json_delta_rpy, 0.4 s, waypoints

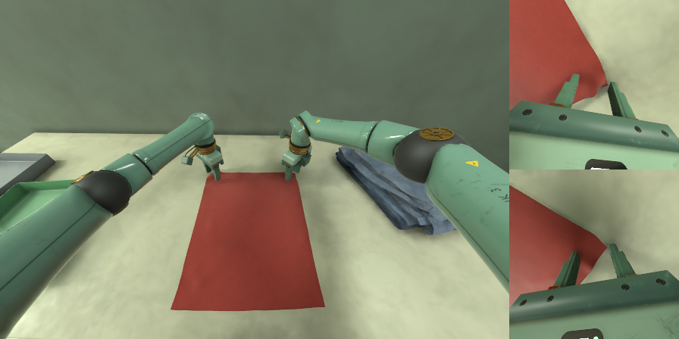R 627 -149 821, 0 0 -100, 71 -71 0, 50. L 627 162 821, 0 0 -100, 70 71 0, 50. Base. Head 0 46. Camera 175 0 1306, 70 0 -72, 0 -100 0

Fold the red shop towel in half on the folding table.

{"right": {"position": {"x": 1.1, "y": 1.7, "z": -7.0}}, "left": {"position": {"x": 0.1, "y": -0.8, "z": -8.3}}, "base": {"forward": 0.1, "left": 0.0, "turn_left": 0.0}, "head": {"pan": 0.0, "tilt": 0.1}}
